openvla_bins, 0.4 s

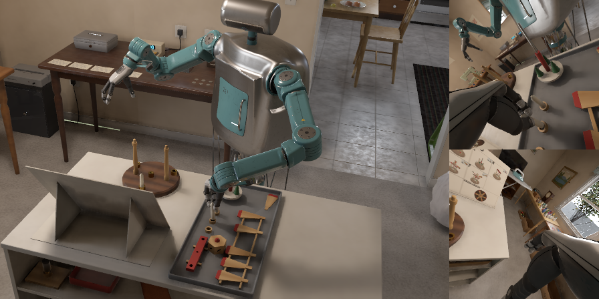R -432 -212 2060, -6 85 53, -83 25 -50, 96, tips 15 -12 123, 21 106 124, 4 106 125. L -37 191 1731, -6 85 52, 44 49 -75, 5, tips 16 -35 124, 21 -53 125, 4 -58 126. Base. Camera 1157, 6 -85 -53

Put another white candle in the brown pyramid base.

128 128 128 128 128 128 255 128 128 128 128 128 128 128 128 128 129 114 119 128 128 128 0 128 126 127 127 129 127 129 129 127 128 128 128
